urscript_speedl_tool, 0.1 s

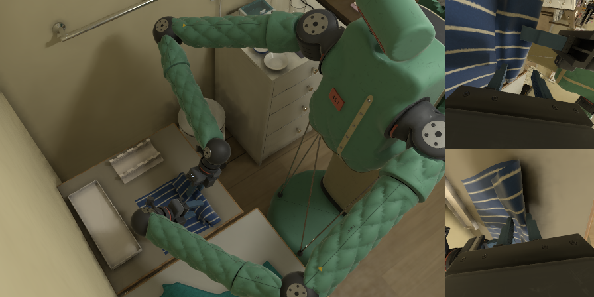R -96 1388 680, -40 88 -26, 73 48 49, 26. L -86 1367 606, 69 56 46, 47 -83 31, 51. Base. Camera 2224, 0 85 53, 100 0 0

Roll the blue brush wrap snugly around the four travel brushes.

speedl(in_tool([0.000, 0.000, 0.000, 0.00, 0.00, 0.00]), a=5) # right
rq_move(202) # right
speedl(in_tool([0.000, 0.000, 0.000, 0.00, 0.00, 0.00]), a=5) # left
rq_move(137) # left
set_base([0.000, 0.000, 0.00])
